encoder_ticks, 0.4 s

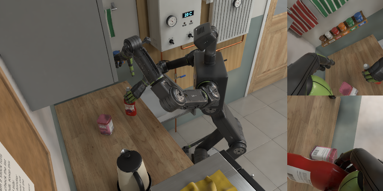R joints 63 15 -65 112 26 -71 -18, 518 70 1074, 78 -9 -61, 12 99 1, 42, tips 17 18 124, 22 76 125, 4 73 125, -13 68 121, -28 71 109. L joints 131 45 -83 78 114 -89 2, 471 204 1386, 4 -5 -100, -75 66 -7, 96, tips 15 12 123, 21 -106 124, 4 -106 125, -13 -107 122, -28 -104 102. Torso joints 466. Base. Camera 192 1170 2002, 16 -76 -62, -99 -13 -9
2766,2222,1314,3317,2343,1236,1845,42,17,18,124,22,76,125,4,73,125,-13,68,121,-28,71,109,3535,2563,1106,2931,3349,1036,2069,96,15,12,123,21,-106,124,4,-106,125,-13,-107,122,-28,-104,102,466,0,0,2048

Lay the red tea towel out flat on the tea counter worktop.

2792,2280,1351,3199,2426,1342,1748,27,17,52,114,21,54,120,4,63,122,-13,66,121,-28,71,109,3536,2564,1107,2933,3349,1036,2069,96,15,12,123,21,-106,124,4,-106,125,-13,-107,122,-28,-104,102,466,0,0,2048
